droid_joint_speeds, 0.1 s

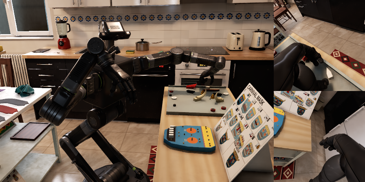R joints 89 67 -28 118 -96 115 -139, 380 -350 291, 0 0 -100, 100 0 0, 96, tips 15 -12 123, 21 106 124, 4 106 125, -13 107 122, -28 104 102. L joints 108 59 -120 44 82 -111 162, 393 675 60, 1 29 -96, 100 -4 0, 39, tips 15 -20 124, 23 -73 125, 6 -74 125, -10 -40 66, -22 -39 59. Torso joints 218. Base. Camera 954 -1076 651, -54 77 -34, 83 56 -3

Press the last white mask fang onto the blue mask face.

[0.00, 0.00, 0.00, 0.00, 0.00, 0.00, 0.00, 0.00, 0.000, 0.000, 0.000, 0.000, 0.000, 0.000, 0.000, 0.000, 0.000, 0.000, 0.000, 0.000, 0.000, 0.000, 0.000, -0.22, -0.09, 0.02, -0.28, 0.04, 0.17, -0.12, 0.59, 0.000, 0.000, 0.000, 0.000, 0.000, 0.000, 0.000, 0.000, 0.000, 0.000, 0.000, 0.000, 0.000, 0.000, 0.000, 0.000, 0.000, 0.000, 0.00]
